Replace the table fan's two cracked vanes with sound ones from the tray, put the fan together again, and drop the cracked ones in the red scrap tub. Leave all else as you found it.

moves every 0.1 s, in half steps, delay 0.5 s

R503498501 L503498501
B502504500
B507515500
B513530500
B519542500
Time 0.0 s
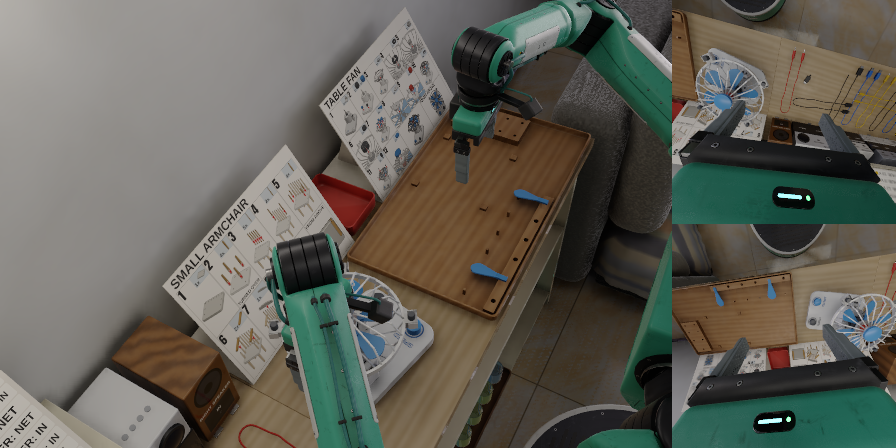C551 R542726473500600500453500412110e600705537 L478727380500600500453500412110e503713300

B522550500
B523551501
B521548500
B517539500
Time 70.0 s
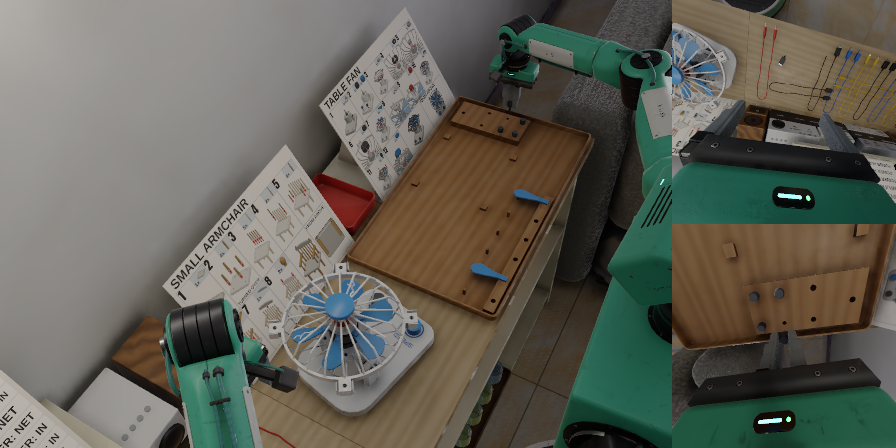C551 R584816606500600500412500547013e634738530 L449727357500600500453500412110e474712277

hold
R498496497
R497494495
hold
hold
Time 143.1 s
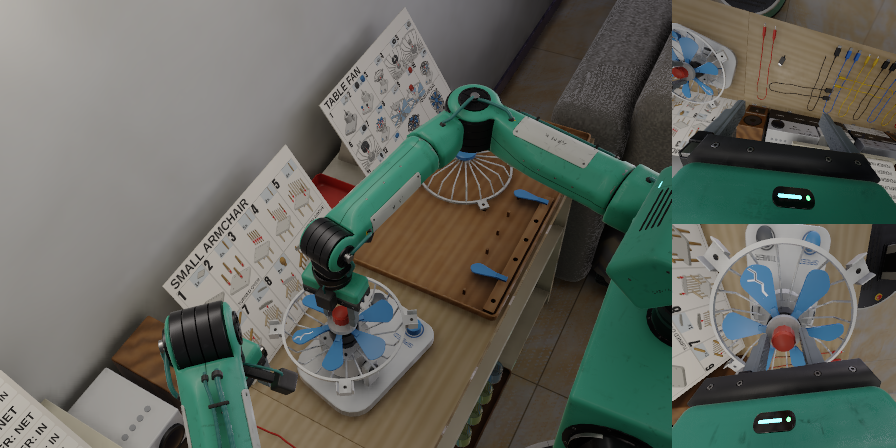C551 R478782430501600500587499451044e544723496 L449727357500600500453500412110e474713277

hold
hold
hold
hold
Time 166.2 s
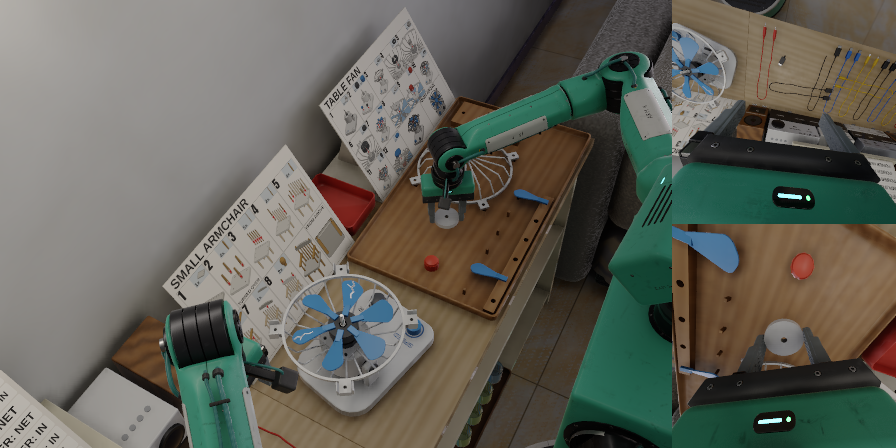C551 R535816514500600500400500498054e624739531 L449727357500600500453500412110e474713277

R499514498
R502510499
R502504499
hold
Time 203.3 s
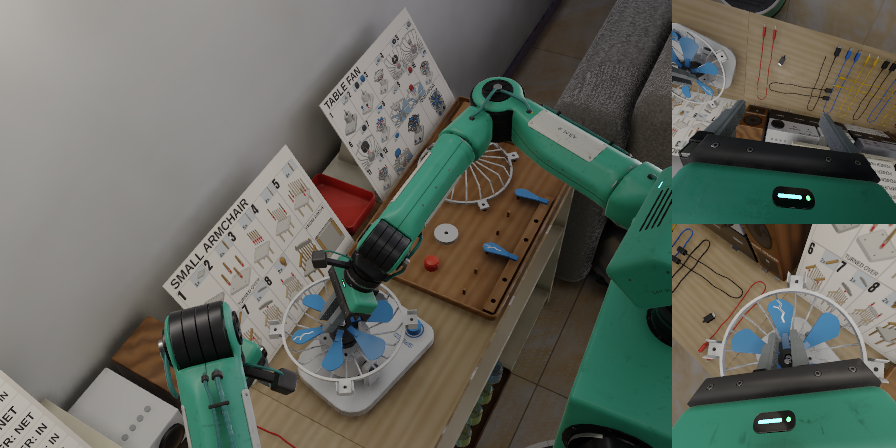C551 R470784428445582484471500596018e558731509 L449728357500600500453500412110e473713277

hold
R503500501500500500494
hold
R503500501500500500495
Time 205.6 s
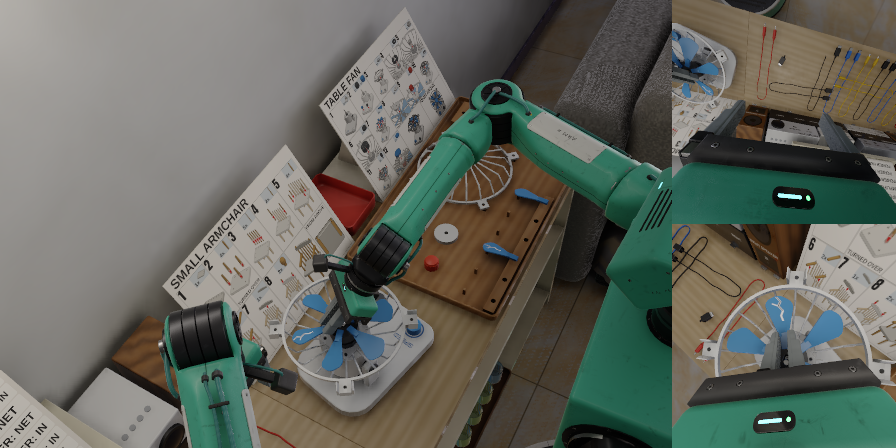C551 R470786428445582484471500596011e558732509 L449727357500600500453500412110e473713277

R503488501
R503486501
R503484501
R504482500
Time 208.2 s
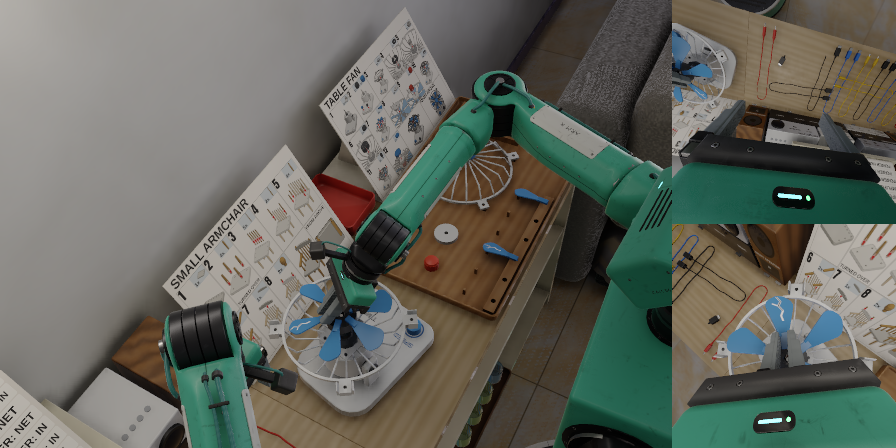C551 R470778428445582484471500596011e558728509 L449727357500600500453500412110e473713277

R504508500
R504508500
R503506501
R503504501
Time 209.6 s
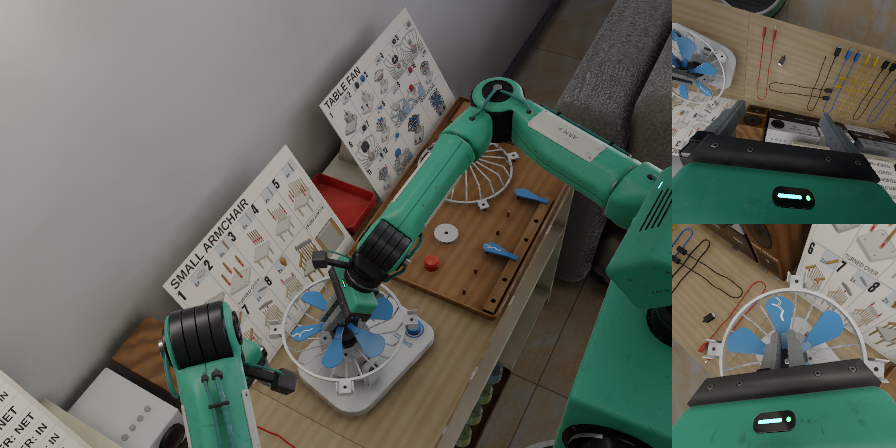C551 R470784428445582484471500596011e558731509 L449727357500600500453500412110e473713277

R504506502
hold
R503502501
hold
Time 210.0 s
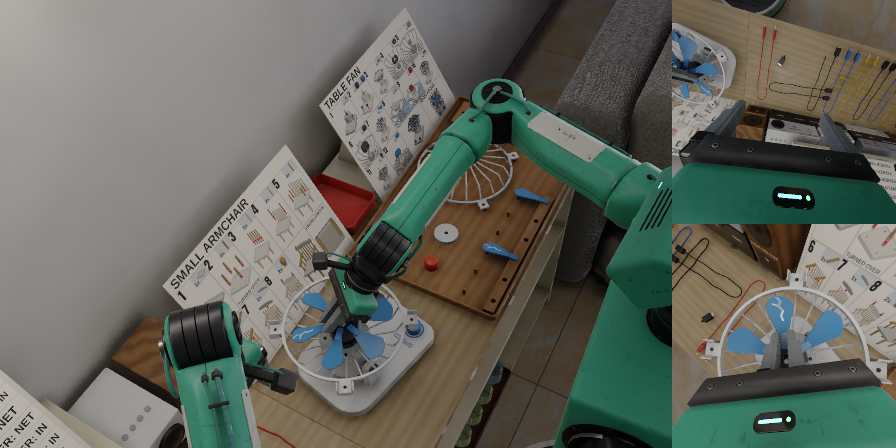C551 R470785428445582484471500596011e558732509 L449727357500600500453500412110e473713277

hold
R504500500
hold
hold
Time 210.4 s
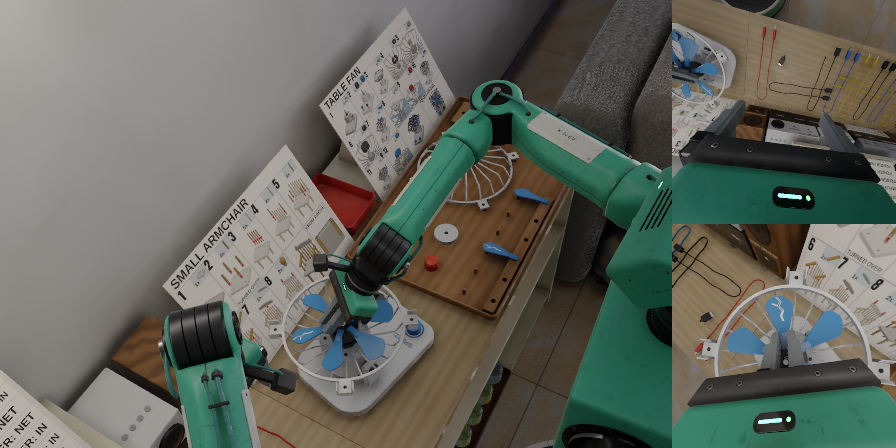C551 R470786428445582484471500596011e558733509 L449727357500600500453500412110e473713277

R504500500498500501500
R505500501498500504500
R505498501499500505500
R503498501499500505500
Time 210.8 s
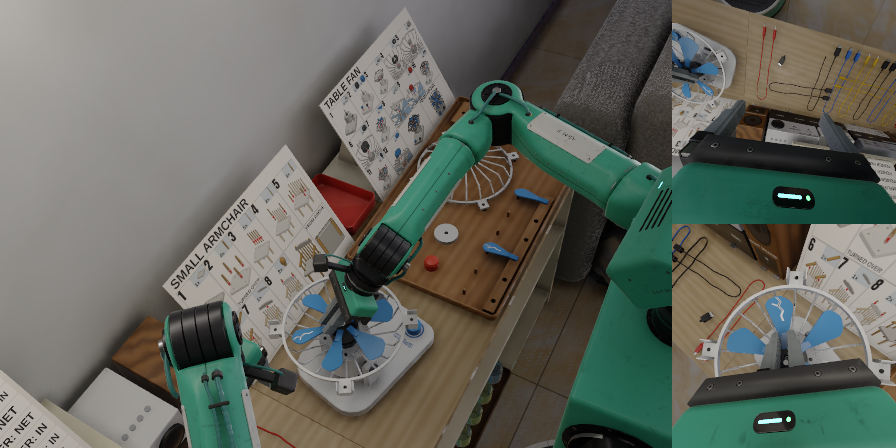C551 R470786428445582484471500596011e558733509 L449727357500600500453500412110e473713277

Re500498500
hold
R504496500
R504494500
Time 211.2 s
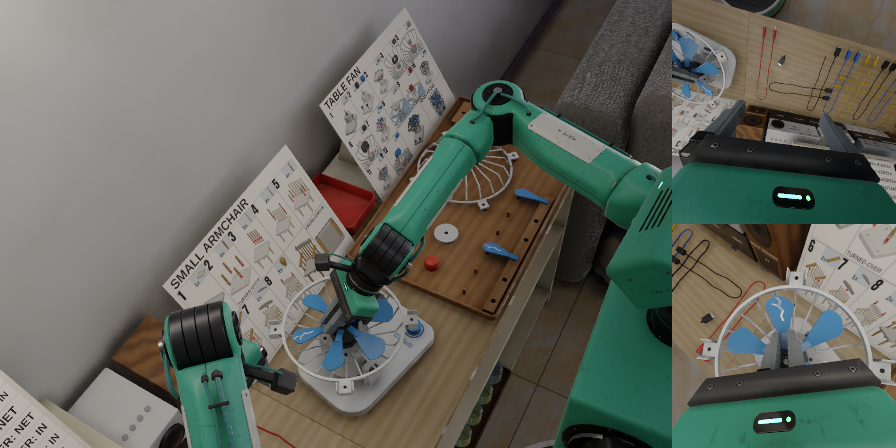C551 R470786428443581483472500596011e559734510 L449727357500600500453500412110e473713277

R503494501
R503494501
R503494501
R503494501
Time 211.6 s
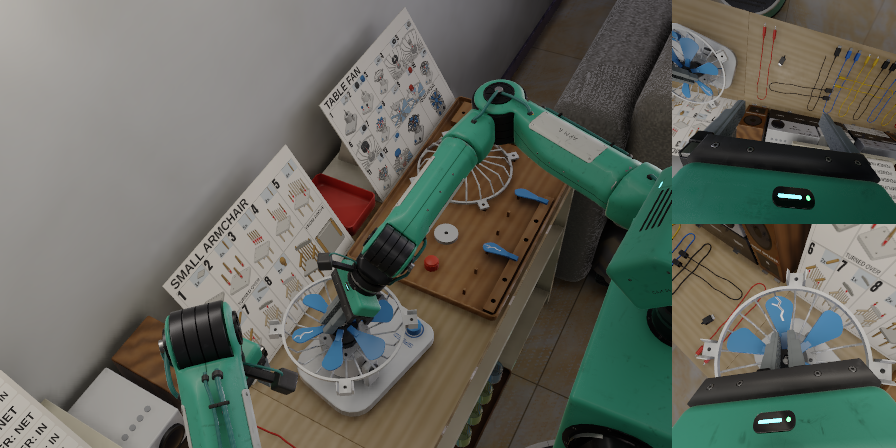C551 R470786428442580483472500596011e559733510 L449727357500600500453500412110e473713277

R503494501
hold
hold
hold
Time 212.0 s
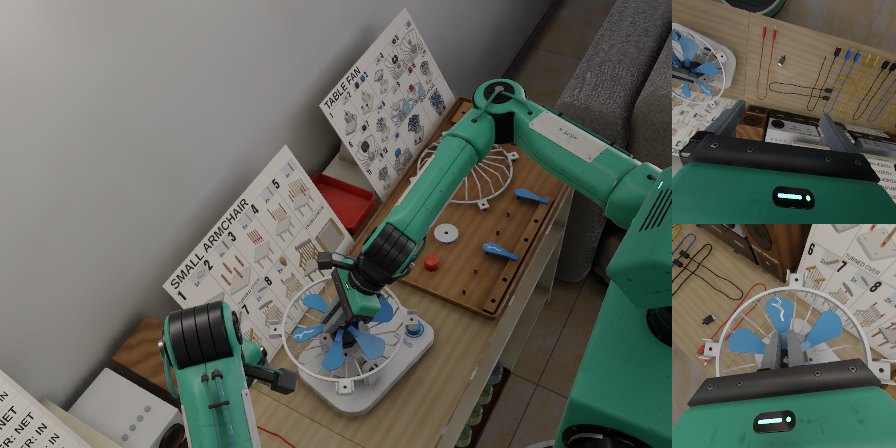C551 R470785428442580483472500596011e559733510 L449727357500600500453500412110e473713277

R503496501
R503494501
R503492501
R503492501
R503492501
R503492501
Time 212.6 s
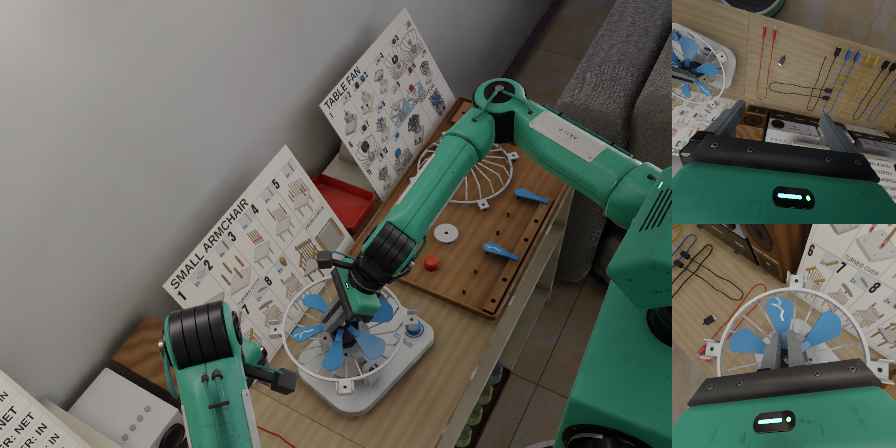C551 R470785428442580483472500596011e559733510 L449727357500600500453500412110e473713277

R503492501
R503492501
R503490501
R502492499
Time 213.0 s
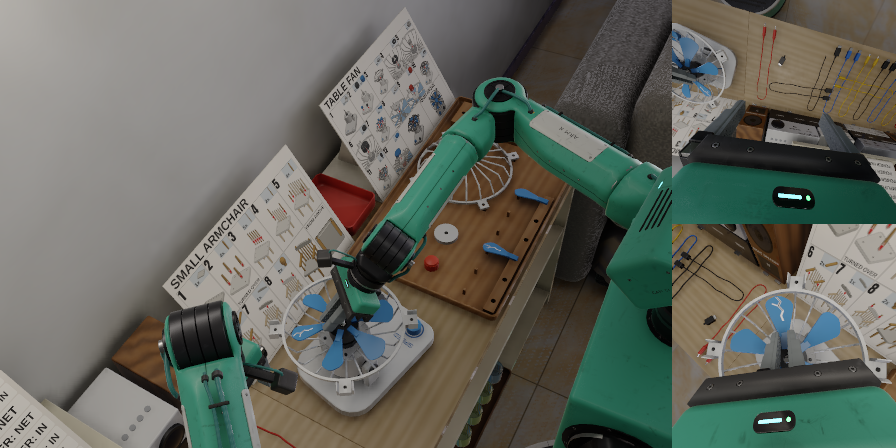C551 R470784428442580483472500596011e559732510 L449727357500600500453500412110e473713277

R502494499
hold
hold
hold
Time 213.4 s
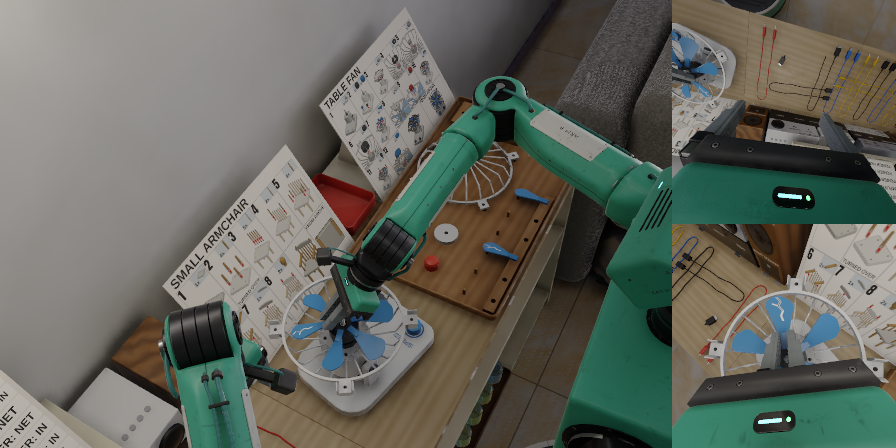C551 R470782428442580483472500596011e559731511 L449727357500600500453500412110e473713277

R503490501
R503482501
R503468501
R504458502
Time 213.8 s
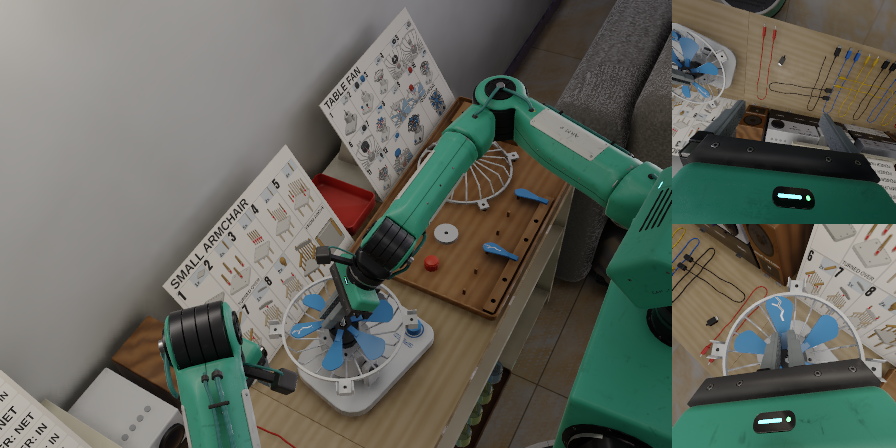C551 R470781428442580483472500596011e559731510 L449727357500600500453500412110e473713277

R507446508e507468505
R512444514
R528458533500506500500
R542480554500512500500
R552492572498514501500
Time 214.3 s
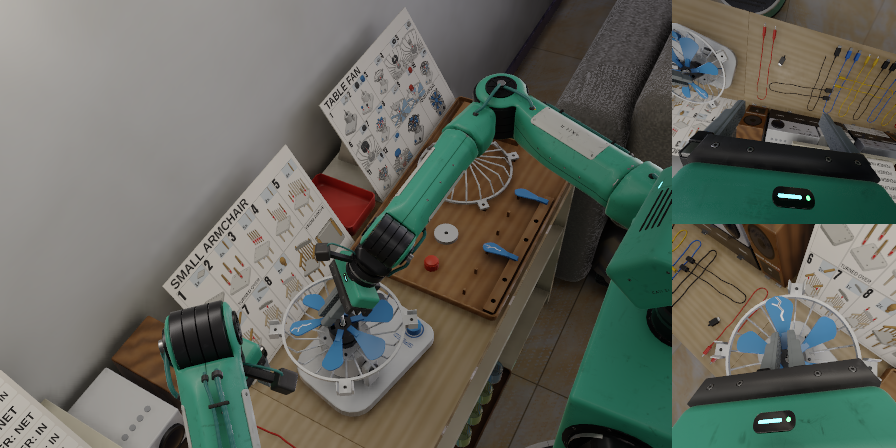C551 R470777428442580483472500596011e559728511 L449727357500600500453500412110e473713277

R558500577500514500500e576502544
R560506576500514500500
R559506575500514500500
R558506577500514500500e582504531
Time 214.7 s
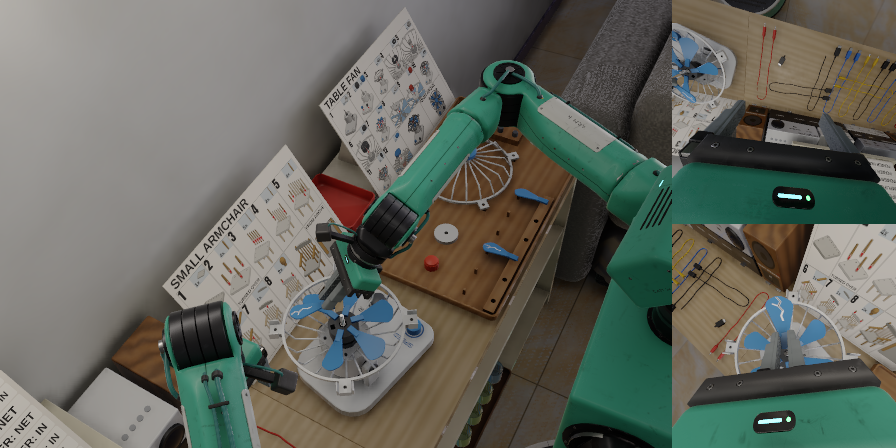C551 R474768433441580484474500597011e566723515 L449728357500600500453500412110e474713277

R559504579502514499500
R561504578500514500500
R560504576499516498500
R560504576500516500500
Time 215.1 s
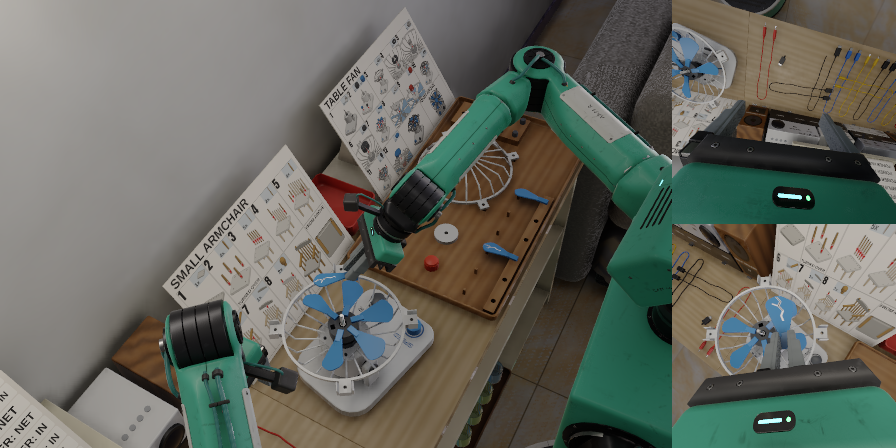C551 R485768449440579490484501599011e583725524 L449727357500600500453500412110e474713277

R560506576502514499500e591502510
R561506578500514500500
R558504577500514500500
R559504575500514500500
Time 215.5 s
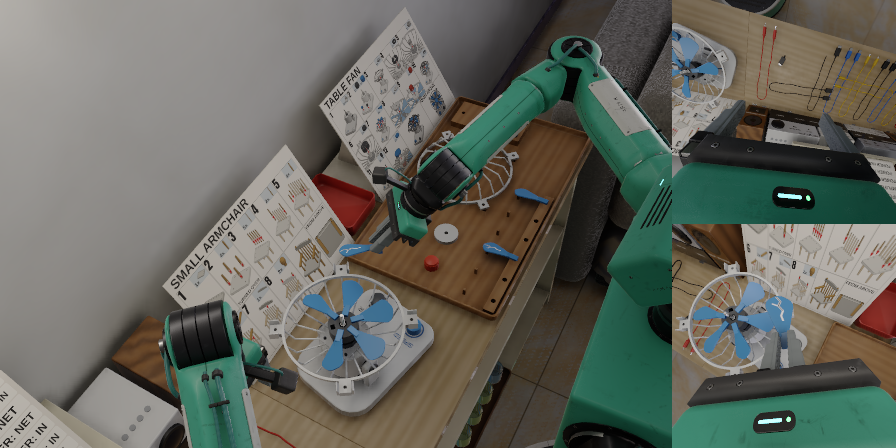C551 R497769465439579496495501600011e603726530 L449727357500600500453500412110e474713277

R562506573500514500500
R564510567500516500500e587502487
R567518561501516497500
R571526552502516499500
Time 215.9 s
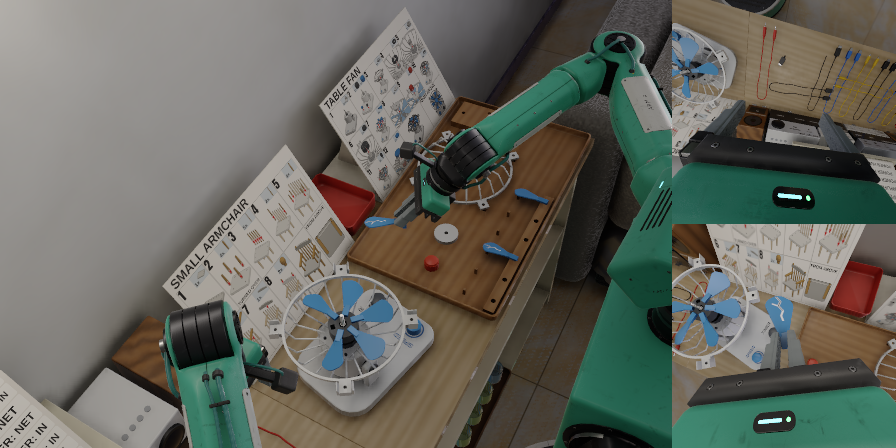C551 R510771482439579503506501600011e624727531 L449727357500600500453500412110e473713277

R575534543500516500500
R577536539500516500500
R579536538500516500500
R581538537500516500500
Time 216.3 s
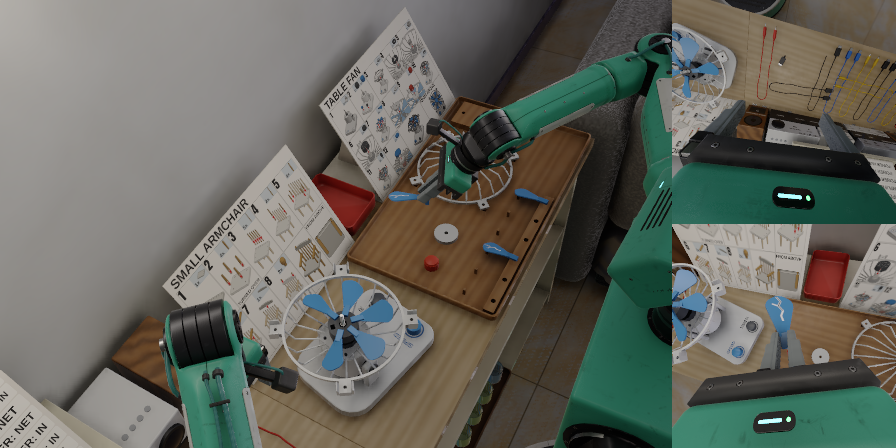C551 R523773497440579510517501599011e643729529 L449727357500600500453500412110e473713277

R581538537499516498500
R582538539501516497500
R581536537502516499500
R581538537500516500500
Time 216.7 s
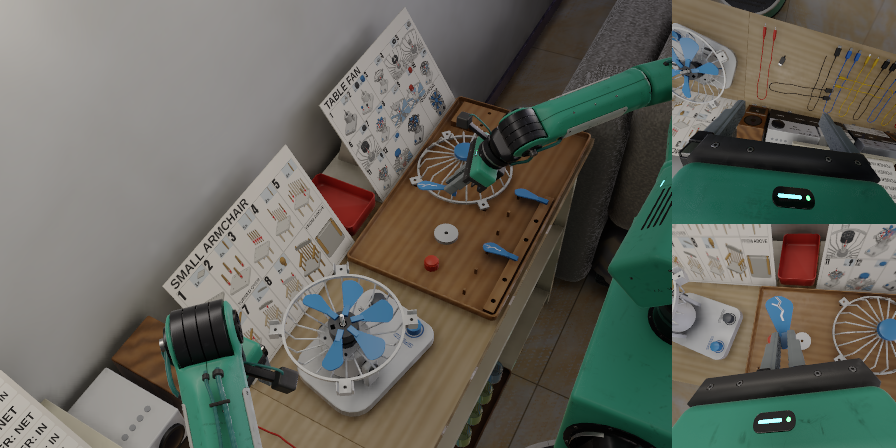C551 R538780507441579517528501596011e662731522 L449727357500600500453500412110e473713277

R581540537500516500500e564494450
R575540531500514500500
R569542520500512500500
R558546504500508500500
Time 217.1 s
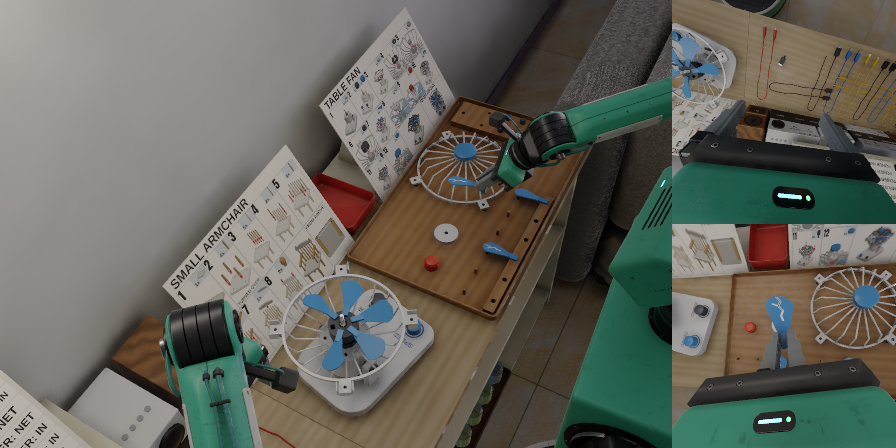C551 R555789515444580523539500592011e679730512 L449727357500600500453500412110e473713277

R550548490
R541546483e520502479
R535544480
R526542485
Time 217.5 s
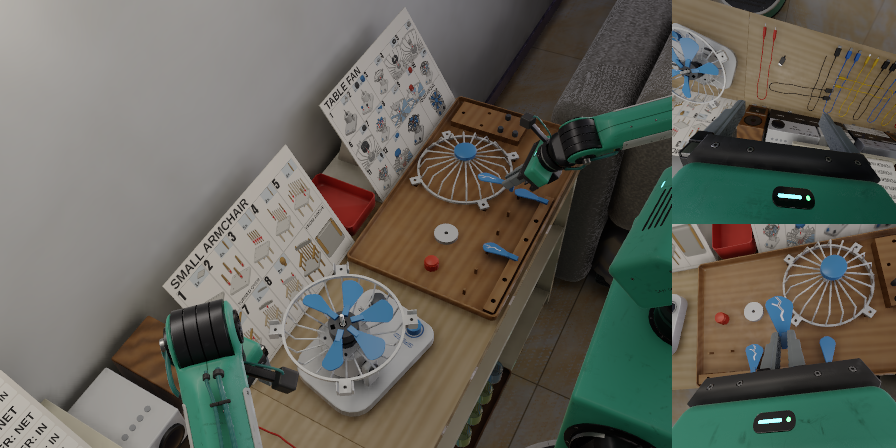C551 R572797522447580529549501587011e692728502 L449727357500600500453500412110e473713277

R517540490
R509532495
R503526498
R501518497
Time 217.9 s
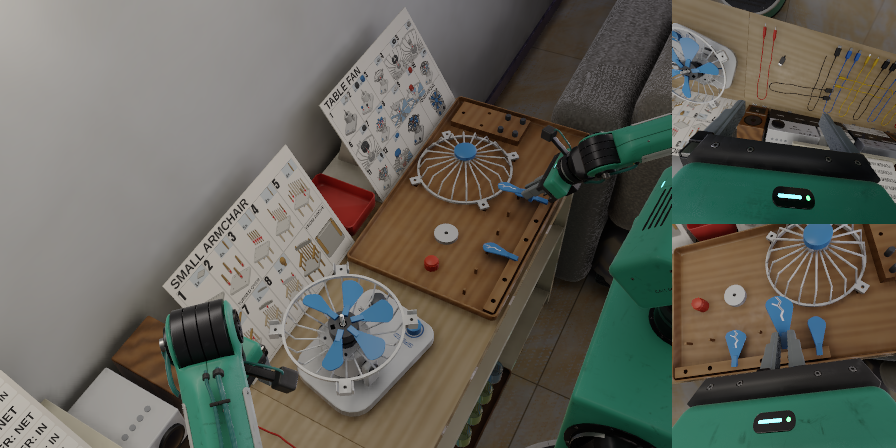C551 R581807521448580531551501586011e695728498 L449727357500600500453500412110e473713277

R501512497
hold
hold
hold
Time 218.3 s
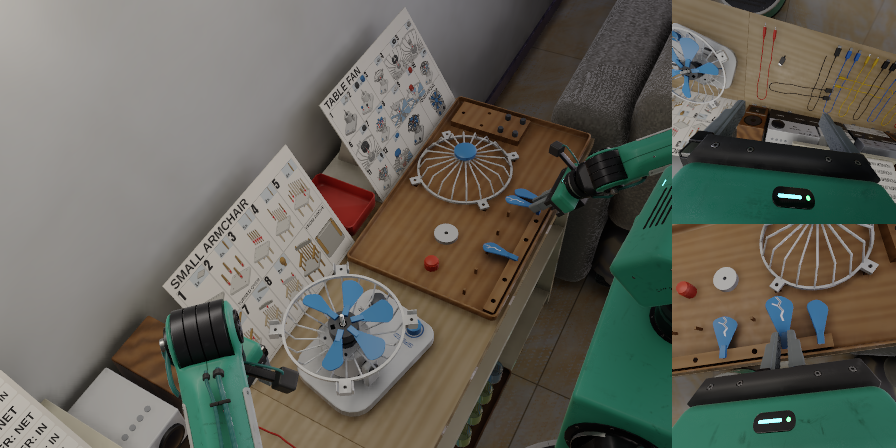C551 R585816519448580531551501586011e696730497 L449727357500600500453500412110e473713277

hold
hold
R499498498
hold
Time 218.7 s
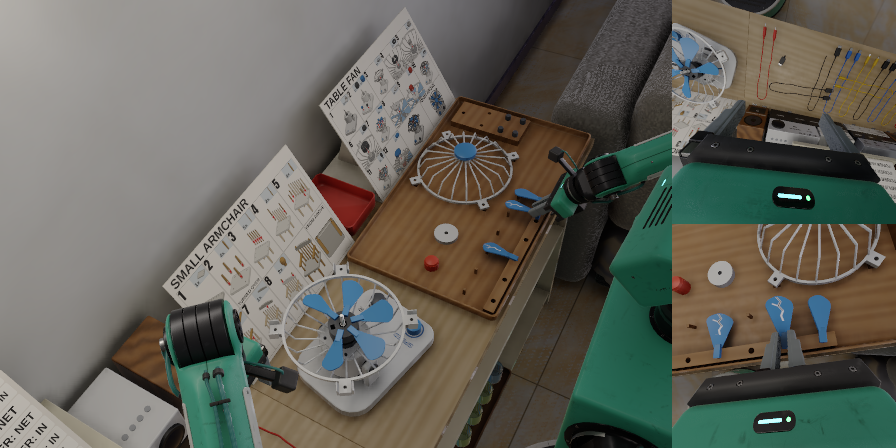C551 R584818519448580530551501586011e695730498 L449727357500600500453500412110e473713277

hold
R501498497
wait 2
R499500498
R499502498
R499506498
R501508497
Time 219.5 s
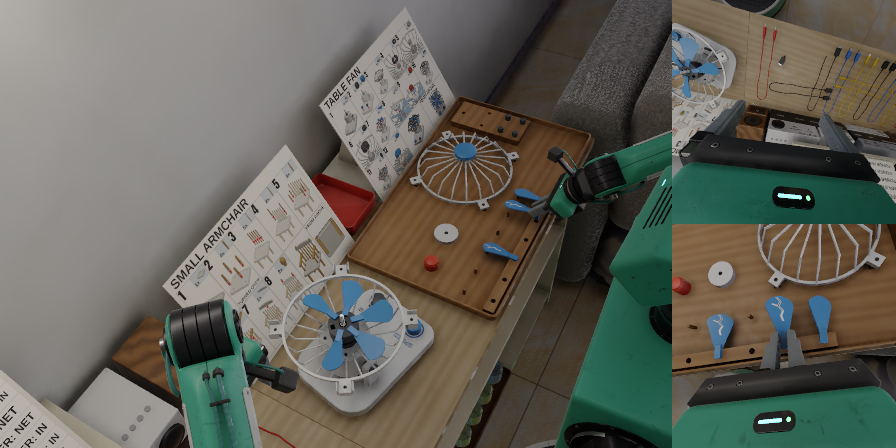C551 R584818519448580530551501586011e695730498 L449727357500600500453500412110e473713277

R501510497
R501508497
R501506497
R501504497
R499502498
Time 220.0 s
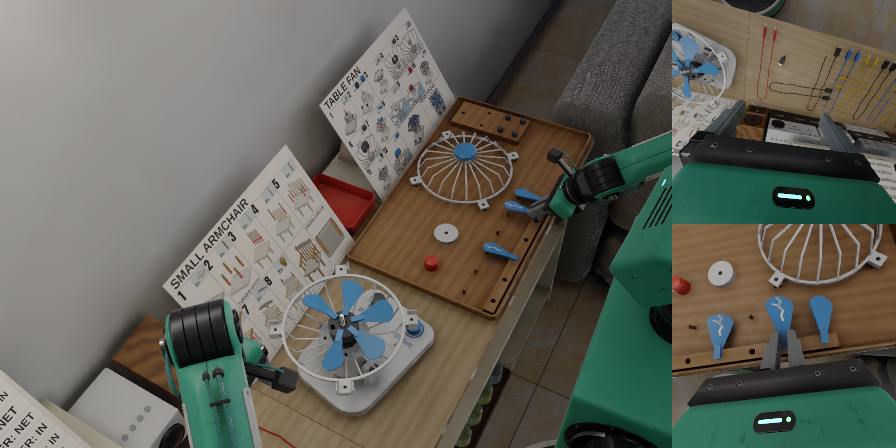C551 R584819519448580530551501586011e694731499 L449727357500600500453500412110e473713277

hold
hold
hold
hold
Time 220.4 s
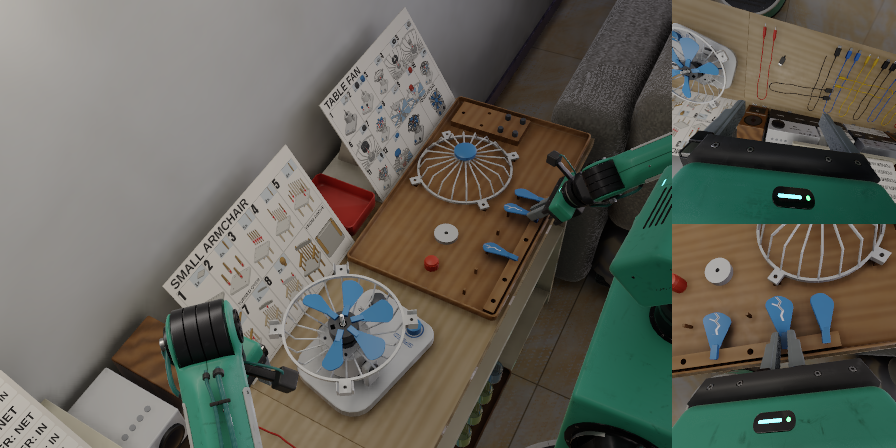C551 R584821519448580531551500586011e694732500 L449727357500600500453500412110e473713277

R501500497
R501504497
R501506497
R501508497
R501508497
R501506497
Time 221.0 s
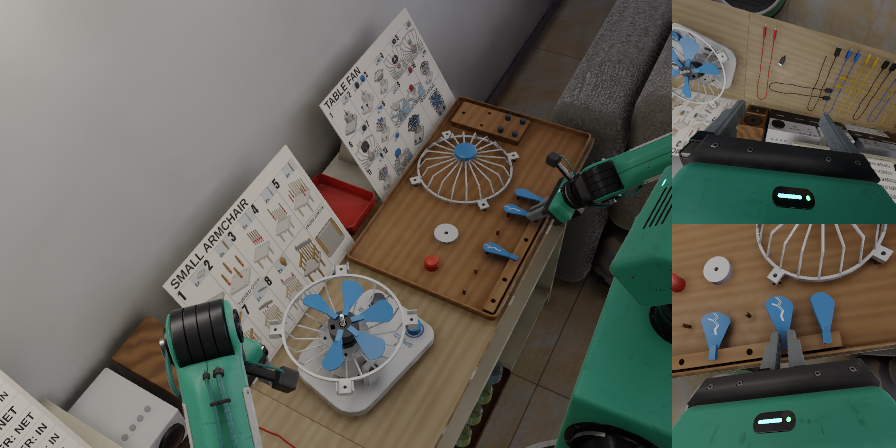C551 R584822519448580531551500586011e693732500 L449727357500600500453500412110e473713277

hold
R501502497
hold
hold
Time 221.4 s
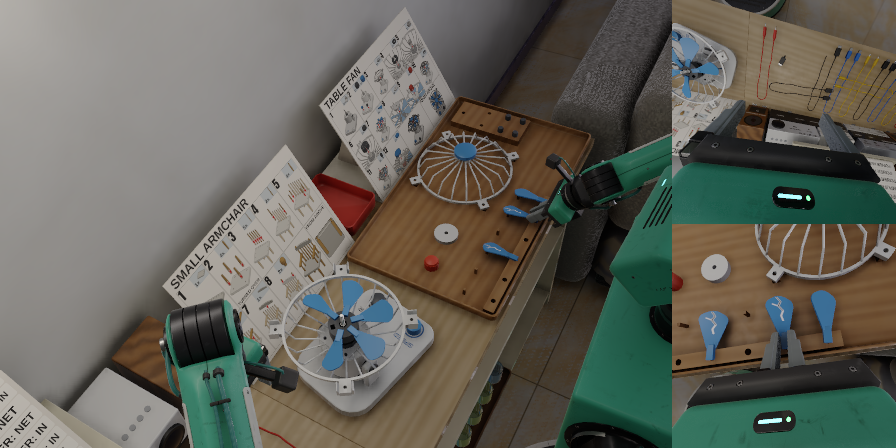C551 R584824519448580531551500586011e693733501 L449727357500600500453500412110e473713277

R501498497500500500514
R501498497500500500509
hold
hold
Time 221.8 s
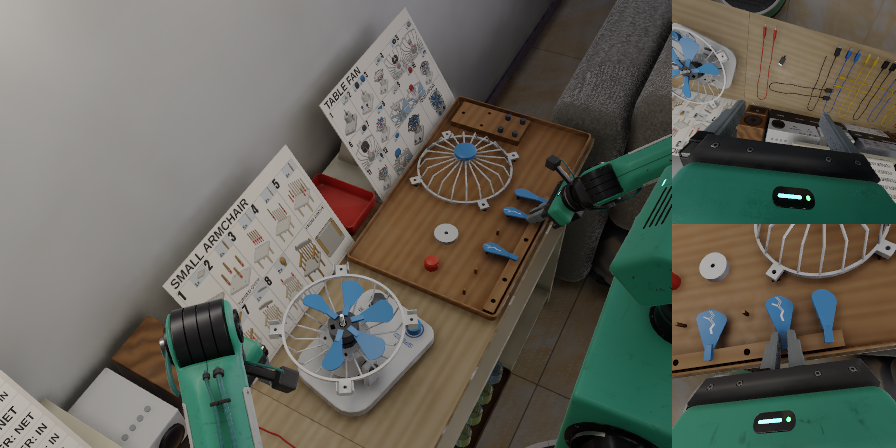C551 R584824519448579531551500586011e692733501 L449727357500600500453500412110e473713277

hold
hold
hold
hold
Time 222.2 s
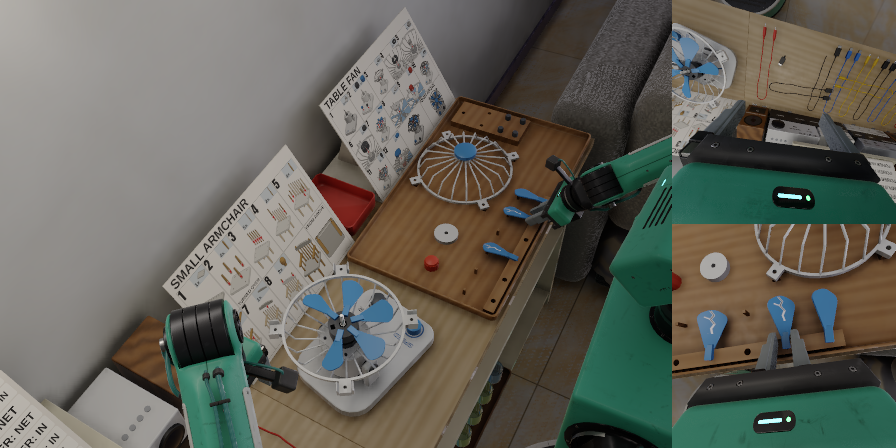C551 R584824518448579531551500586020e692733501 L449727357500600500453500412110e473713277

hold
R502494499
R502488499
R502482499
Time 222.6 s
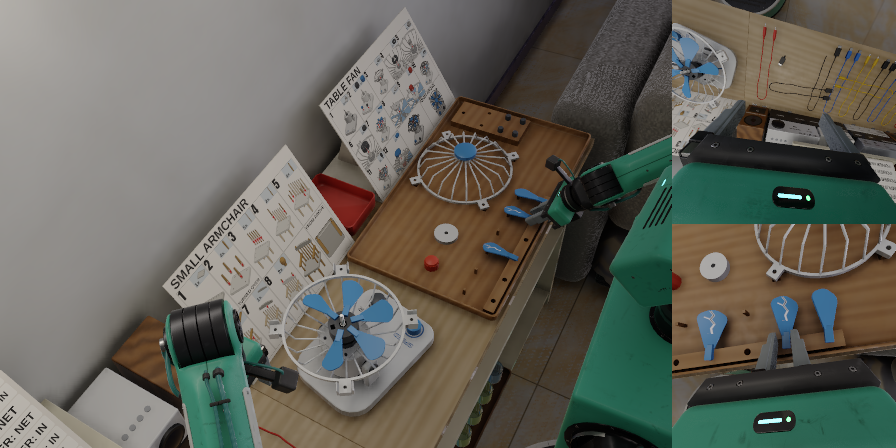C551 R584824519448580531551500586020e692733501 L449727357500600500453500412110e473713277

R502476499
R503470501
R504468507
R514478520499500498500
R523488536498500497500
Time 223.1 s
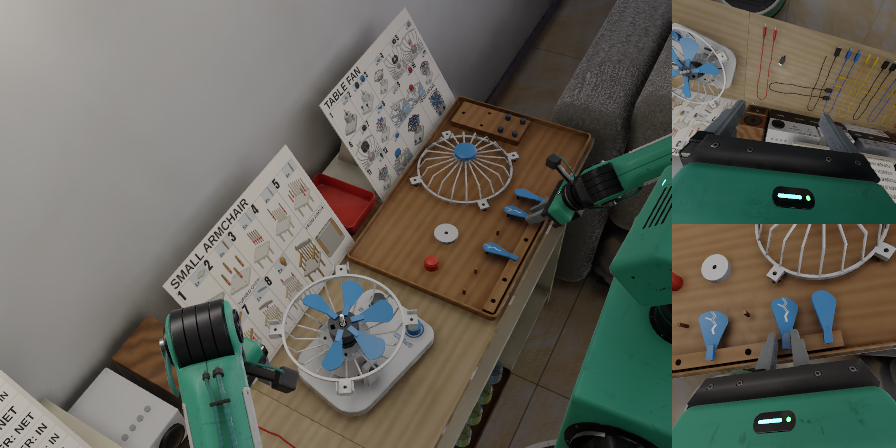C551 R584823519448580531551500586020e693732500 L449727357500600500453500412110e473713277

R527496544498500497500
R526498542498500497500
R525502536
R520508528501500497500
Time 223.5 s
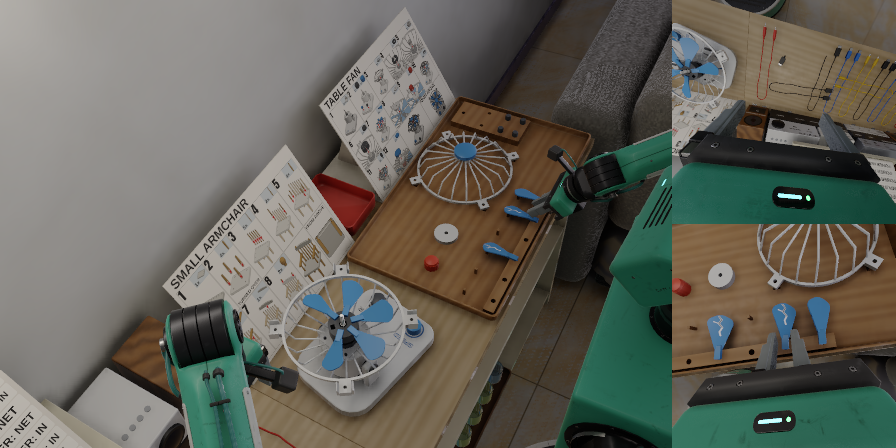C551 R585817521448580530551501586020e695729498 L449727357500600500453500412110e473713277

R512514516
R505518504
R502516499
R500510500
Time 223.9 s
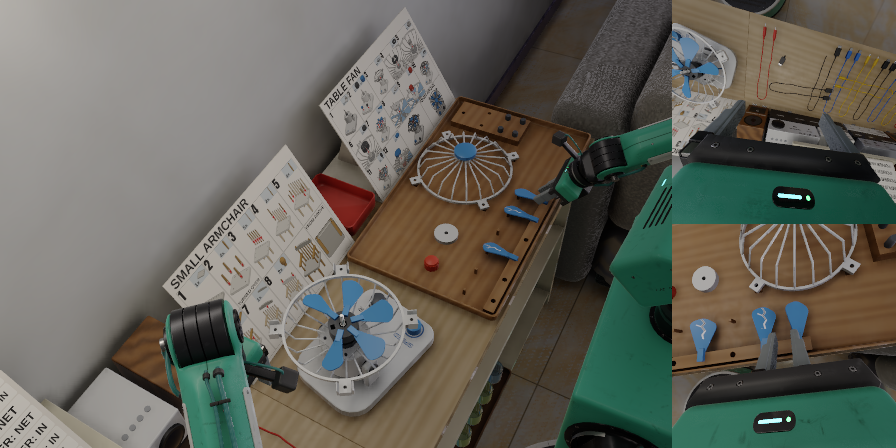C551 R590817530450582529551501586020e696724497 L449727357500600500453500412110e473713277

R502504499
hold
R501498497
hold
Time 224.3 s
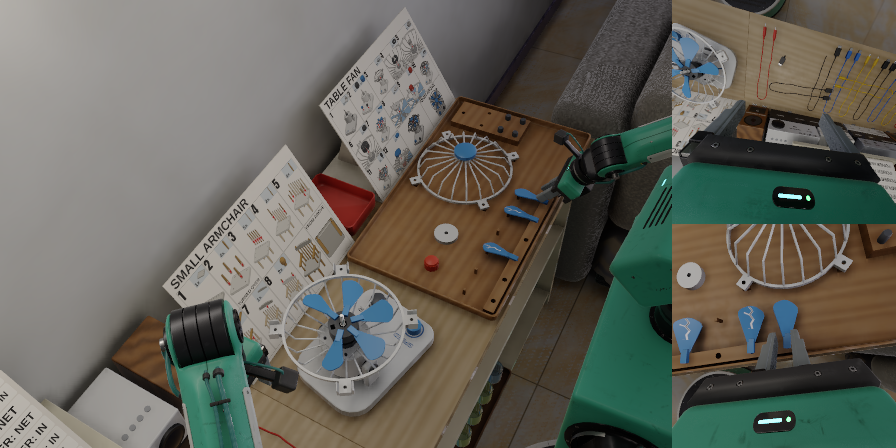C551 R592820532451582529551500586020e695725498 L449727357500600500453500412110e473713277

hold
hold
hold
R502500499
R502500499499502498500
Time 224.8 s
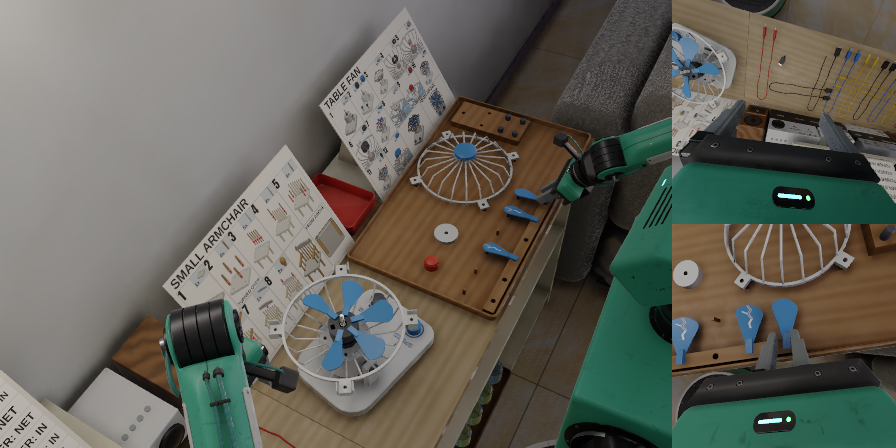C551 R592821532451582529551500586020e695725498 L449727357500600500453500412110e473713277

hold
R500500500499504498500
R500500500499506498500
R500500500499506498500
R500500500499506498500
R502502499498506497500
R502502499496506498500
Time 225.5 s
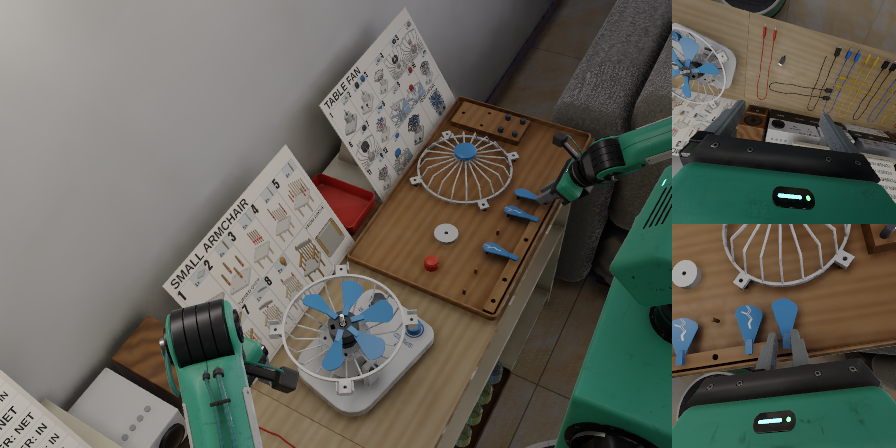C551 R592821532452583529552500585020e694725499 L449727357500600500453500412110e473713277

R502500499497506499500
R503500501499506498500
R502504499
R499508498
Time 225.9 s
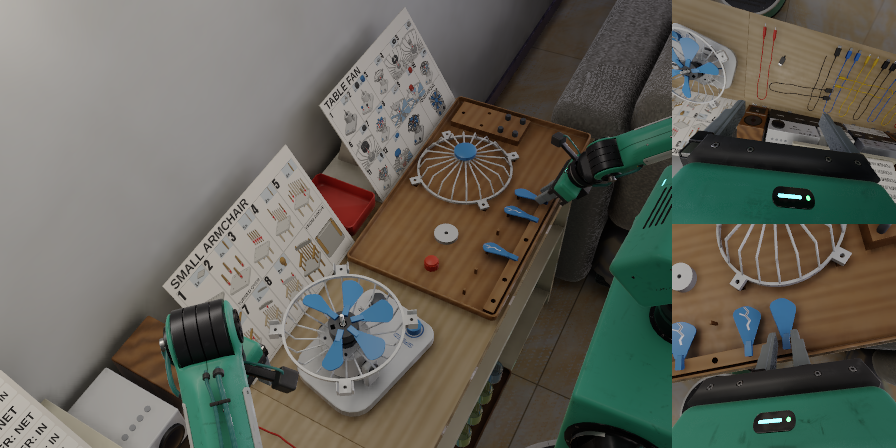C551 R592822532455584531556500583020e693726500 L449727357500600500453500412110e473713277

R502506499500502500500
R502504499
hold
hold
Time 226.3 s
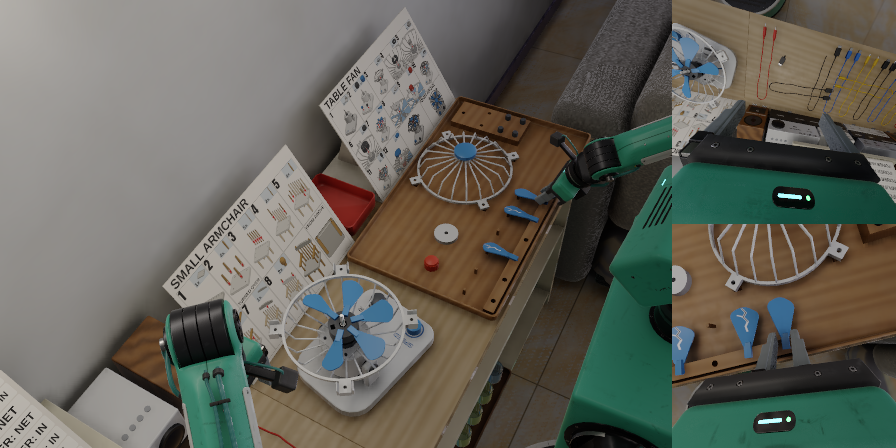C551 R592822533457585531559500581020e693727500 L449727357500600500453500412110e473713277

hold
R501498497500500500494
hold
R501500497500500500495
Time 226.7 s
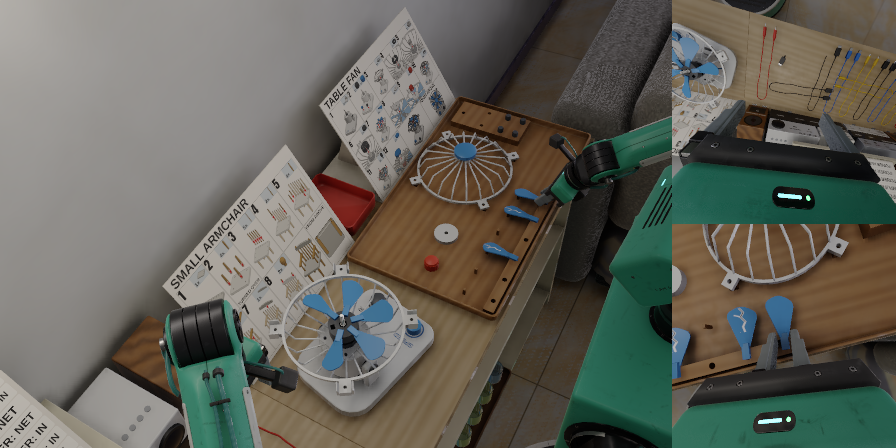C551 R592824533458585531560500580020e692727501 L449727357500600500453500412110e473713277

hold
hold
R499498498500500500496
hold
hold
